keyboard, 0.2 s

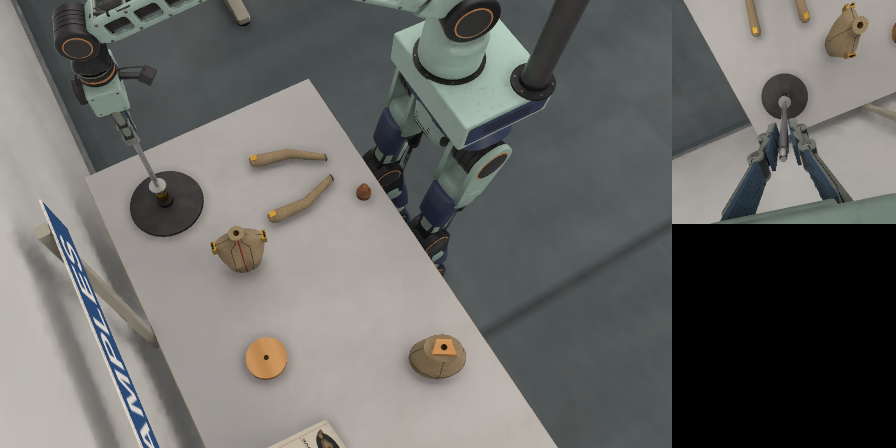R -396 1024 676, 0 100 1, 35 1 -94, 18. Base. Camera 1344, 1 91 42, 100 -1 0

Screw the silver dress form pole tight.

> x18
